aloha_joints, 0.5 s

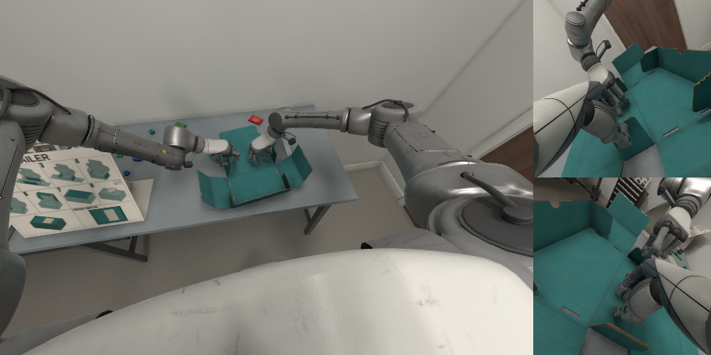R joints 58 42 -75 85 102 -48 -56, 619 -111 19, 0 0 -100, -9 100 0, 17, tips 16 34 134, 25 68 136, 6 68 135, -11 68 131. L joints 85 38 -128 92 51 18 28, 606 26 61, 2 -21 -98, -9 97 -21, 5, tips 18 -39 120, 18 -72 124, 7 -47 80, -11 -43 71. Torso joints 817. Base. Head -13 58. Camera 120 -17 682, 52 -12 -85, -23 -97 0
[1.486, 0.658, -2.236, 1.605, 0.890, 0.312, 0.487, 0.04, 0.018, -0.039, 0.120, 0.018, -0.072, 0.124, 0.007, -0.047, 0.080, -0.011, -0.043, 0.071, 1.011, 0.733, -1.304, 1.482, 1.782, -0.844, -0.980, 0.17, 0.016, 0.034, 0.134, 0.025, 0.068, 0.136, 0.006, 0.068, 0.135, -0.011, 0.068, 0.131, 0.817, 0.000, 0.000, 0.000, -0.234, 1.008]

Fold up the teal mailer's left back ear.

[1.312, 0.586, -2.120, 1.448, 0.895, 0.410, 0.404, 0.07, 0.017, -0.034, 0.122, 0.019, -0.065, 0.124, 0.007, -0.047, 0.080, -0.011, -0.043, 0.071, 0.995, 0.721, -1.305, 1.460, 1.783, -0.836, -1.004, 0.02, 0.017, 0.039, 0.134, 0.025, 0.068, 0.136, 0.006, 0.068, 0.135, -0.011, 0.068, 0.131, 0.817, 0.000, 0.000, 0.000, -0.234, 1.008]
